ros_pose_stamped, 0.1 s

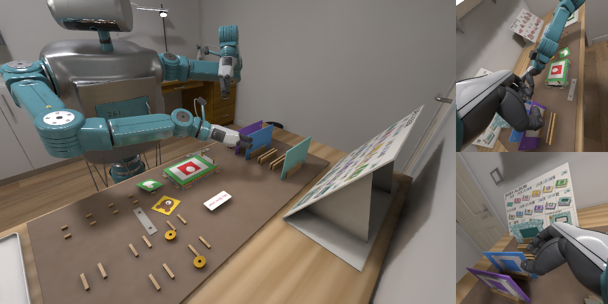R 593 219 905, 0 89 -45, 100 -1 0, 24, tips 15 27 124, 21 66 125, 4 66 125. L 447 258 1010, 0 0 -100, -72 69 0, 16, tips 17 -25 106, 17 -69 107, 6 -44 74. Base. Camera 987 -276 1230, -59 62 -52, 71 70 4
right_pose: {position: {x: 0.5933, y: 0.2187, z: 0.9049}, orientation: {x: -0.603, y: -0.601, z: -0.372, w: 0.369}}
right_gripper: {position: 0.0238}
right_thumb: {thumb_x: 0.0151, thumb_y: 0.0273, thumb_z: 0.1243}
right_index: {index_x: 0.0209, index_y: 0.0660, index_z: 0.1253}
right_middle: {middle_x: 0.0043, middle_y: 0.0663, middle_z: 0.1248}
left_pose: {position: {x: 0.4474, y: 0.2579, z: 1.0100}, orientation: {x: -0.393, y: 0.920, z: -0.001, w: 0.002}}
left_gripper: {position: 0.0159}
left_thumb: {thumb_x: 0.0171, thumb_y: -0.0253, thumb_z: 0.1064}
left_index: {index_x: 0.0171, index_y: -0.0689, index_z: 0.1074}
left_middle: {middle_x: 0.0063, middle_y: -0.0435, middle_z: 0.0744}
base: {forward: 0.0000, left: 0.0000, turn_left: 0.000}

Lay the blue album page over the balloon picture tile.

right_pose: {position: {x: 0.5943, y: 0.2373, z: 0.8959}, orientation: {x: -0.604, y: -0.599, z: -0.372, w: 0.371}}
right_gripper: {position: 0.0237}
right_thumb: {thumb_x: 0.0154, thumb_y: 0.0277, thumb_z: 0.1244}
right_index: {index_x: 0.0209, index_y: 0.0662, index_z: 0.1253}
right_middle: {middle_x: 0.0043, middle_y: 0.0665, middle_z: 0.1249}
left_pose: {position: {x: 0.4475, y: 0.2581, z: 1.0099}, orientation: {x: -0.393, y: 0.920, z: -0.001, w: 0.002}}
left_gripper: {position: 0.0158}
left_thumb: {thumb_x: 0.0171, thumb_y: -0.0254, thumb_z: 0.1064}
left_index: {index_x: 0.0170, index_y: -0.0689, index_z: 0.1073}
left_middle: {middle_x: 0.0063, middle_y: -0.0435, middle_z: 0.0743}
base: {forward: 0.0000, left: 0.0001, turn_left: 0.000}
